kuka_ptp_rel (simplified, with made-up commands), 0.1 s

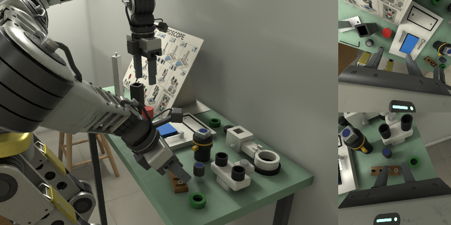R joints 28 93 -75 139 6 -48 88, 328 -334 53, 61 -3 -79, -4 -100 0, 36. L joints 101 11 -101 103 -82 79 -76, 359 -26 172, 1 -1 -100, 23 -97 1, 62. Torso joints 406. Base. Camera 78 -847 484, 36 82 -44, 92 -40 -1

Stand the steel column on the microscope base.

R: GRIP(35.9)
L: PTP_REL {A1 1.05, A2 2.59, A3 0.80, A4 1.87, A5 1.34, A6 0.95, A7 0.58}
